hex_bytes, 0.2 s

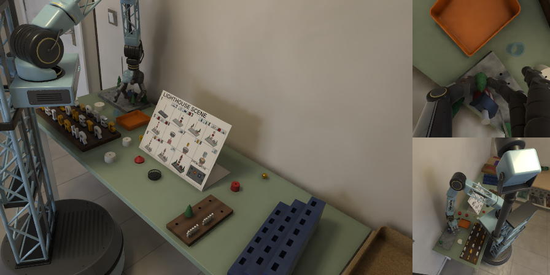R -340 874 1728, -4 100 0, -100 -4 -6, 21, tips 0 -24 176, 30 95 177, 0 20 178, -30 95 176. Base. Camera 951, 4 54 84, 100 -8 0

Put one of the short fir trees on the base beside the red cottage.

802800867800800800F56800800800800800800800800800800800800800800800
